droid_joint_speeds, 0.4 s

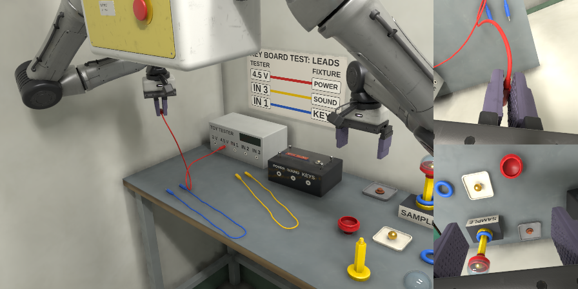R joints 26 37 -53 112 43 -97 55, 399 -184 250, 0 0 -100, 0 100 0, 94. L joints -32 39 10 137 36 -102 79, 221 381 281, 0 5 -100, -85 52 3, 10. Torso joints 602. Camera -450 -607 655, 62 68 -39, 72 -69 -7

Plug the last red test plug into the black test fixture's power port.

[0.00, 0.00, 0.00, 0.00, 0.00, 0.00, 0.00, 0.00, 0.22, -0.02, -0.68, -0.02, -0.34, 0.11, -0.28, 1.00, 0.000]
